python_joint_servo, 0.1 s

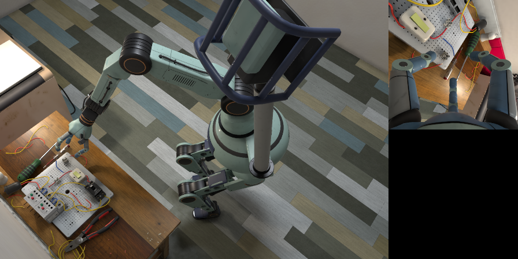R joints 9 48 95 -70 -31 95, 624 10 99, 58 38 -72, 78 -52 35, 73, tips 0 -45 146, 38 22 147, -39 22 147. Torso joints 138. Camera 225 747 1394, -8 -53 -84, -100 7 6
arm.servo_j([0.157, 0.844, 1.665, -1.228, -0.539, 1.664])
arm.gripper.move(0.073)
arm.move_thumb(0.000, -0.045, 0.146)
arm.move_index(0.038, 0.022, 0.147)
arm.move_middle(-0.039, 0.022, 0.147)
torso.move(0.138)

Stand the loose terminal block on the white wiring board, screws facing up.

arm.servo_j([0.198, 0.748, 1.776, -1.264, -0.568, 1.667])
arm.gripper.move(0.074)
arm.move_index(0.039, 0.022, 0.146)
